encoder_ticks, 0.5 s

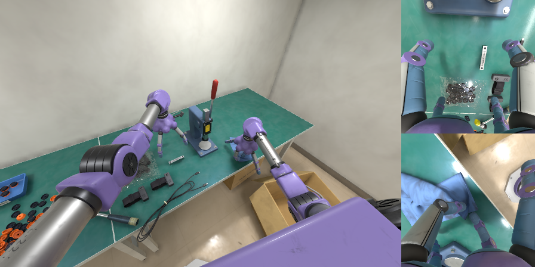R joints 15 27 85 68 -119 -68, 566 -453 25, 5 1 -100, -27 96 0, 18, tips 0 -20 178, 139 0 163, 0 18 178, -139 0 164. L joints 68 -23 17 25 -105 115, 736 -40 147, 0 0 -100, -49 -87 0, 195, tips 0 110 179, 110 0 179, 0 -110 179, -110 0 179. Camera 98 -27 784, 68 -23 -69, -32 -95 0
2214,2351,3012,2817,689,1278,18,0,-20,178,139,0,163,0,18,178,-139,0,164,2825,1786,2238,2329,855,3362,195,0,110,179,110,0,179,0,-110,179,-110,0,179

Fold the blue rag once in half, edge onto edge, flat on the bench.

2191,2317,3060,2798,659,1428,28,0,-24,178,146,0,157,0,23,179,-147,0,157,2825,1786,2238,2329,856,3362,195,0,110,179,110,0,179,0,-110,179,-110,0,179
